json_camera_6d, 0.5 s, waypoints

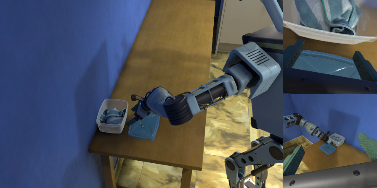R 464 -516 1574, -79 52 -32, -61 -64 47, 110. L -52 118 1626, -61 49 62, 22 -64 73, 100. Camera 1219, -2 -75 -66
{"right": {"position": [0.464, -0.516, 1.574], "rotation": [-0.043, -0.564, -0.825, -0.611, -0.639, 0.468], "gripper": 0.110}, "left": {"position": [-0.052, 0.118, 1.626], "rotation": [-0.761, -0.584, -0.283, 0.222, -0.644, 0.732], "gripper": 0.100}}

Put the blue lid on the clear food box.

{"right": {"position": [0.465, -0.516, 1.572], "rotation": [-0.041, -0.562, -0.826, -0.609, -0.642, 0.467], "gripper": 0.110}, "left": {"position": [-0.067, 0.144, 1.655], "rotation": [-0.757, -0.585, -0.293, 0.220, -0.649, 0.728], "gripper": 0.100}}
